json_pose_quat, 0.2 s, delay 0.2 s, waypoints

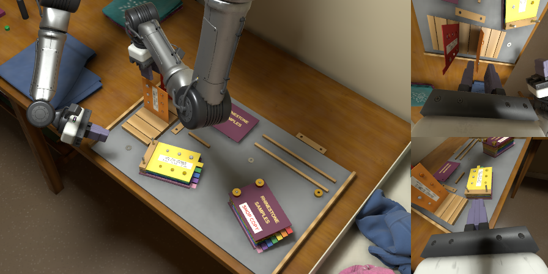R 304 26 949, -63 68 -37, 74 68 0, 0. L 101 -22 1028, 3 13 -99, 98 20 6, 24. Base. Camera 651 893 2185, -37 -45 -81, -78 63 0
{"right": {"position": [0.304, 0.026, 0.949], "rotation": [0.512, -0.334, -0.759, -0.225], "gripper": 0.000}, "left": {"position": [0.101, -0.022, 1.028], "rotation": [0.028, -0.631, -0.773, -0.059], "gripper": 0.024}, "base": [0.000, 0.000, 0.000]}

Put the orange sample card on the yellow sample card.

{"right": {"rotation": [0.514, -0.330, -0.760, -0.223]}, "left": {"position": [0.101, -0.012, 0.977], "gripper": 0.000}}
